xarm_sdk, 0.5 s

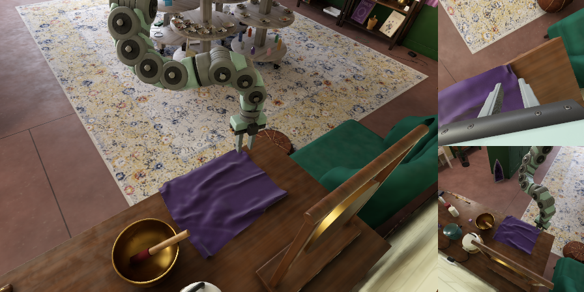R 395 181 53, 1 1 -100, 25 97 1, 34. Base. Camera 854 -315 775, -52 43 -74, 59 80 5
arm.set_servo_cartesian([394.9, 180.6, 52.9, 179.6, 0.4, 165.5])
arm.set_gripper_position(265)
base.move(0.0, 0.0, 0.0)

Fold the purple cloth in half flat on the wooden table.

arm.set_servo_cartesian([449.2, 180.0, 72.3, 179.9, 0.1, 144.3])
